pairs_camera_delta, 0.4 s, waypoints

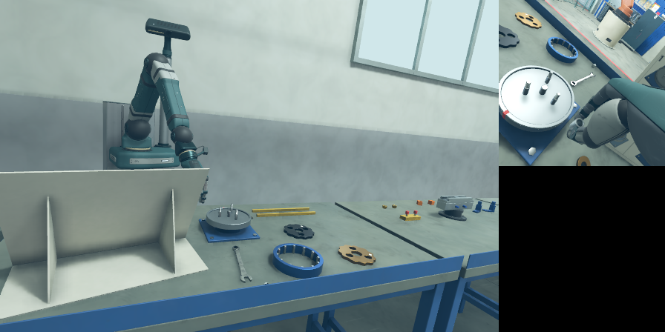R -169 113 921, 2 97 25, 52 21 -83, 4, tips 15 33 125, 16 59 126, 6 44 66. Base. Camera 404, 10 -98 -18

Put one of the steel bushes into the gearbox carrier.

position x=+98 y=+4 z=-19 rotation rx=+0.5 ry=-4.9 rz=-1.1 grip=-4 thumb thumb_x=+2 thumb_y=+9 thumb_z=-3 index index_x=+1 index_y=-8 index_z=-3 middle middle_x=+0 middle_y=+0 middle_z=-2 | base forward=+0 left=+0 turn_left=+0.0
